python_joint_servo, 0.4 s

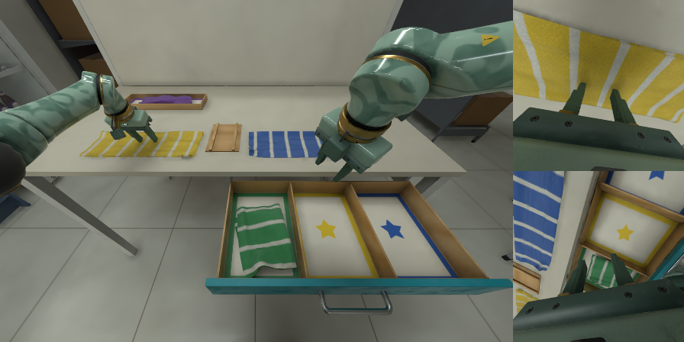R joints 149 38 -121 121 -101 81 -73, 509 -164 919, 24 0 -97, -80 -57 -20, 44. L joints 105 34 -87 39 -118 83 -20, 762 401 820, 33 0 -94, 1 100 0, 46. Torso joints 159. Base. Head 0 46. Camera 234 0 1191, 70 0 -72, 0 -100 0
right.servo_j([2.597, 0.669, -2.109, 2.107, -1.767, 1.419, -1.282])
right.gripper.move(0.044)
left.servo_j([1.835, 0.601, -1.523, 0.678, -2.051, 1.440, -0.341])
left.gripper.move(0.046)
torso.move(0.159)
base.move(0.000, 0.000, 0.000)
head.move(-0.001, 0.797)

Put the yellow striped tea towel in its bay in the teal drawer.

right.servo_j([2.596, 0.667, -2.109, 2.105, -1.767, 1.418, -1.283])
left.servo_j([1.820, 0.594, -1.519, 0.665, -2.047, 1.425, -0.342])
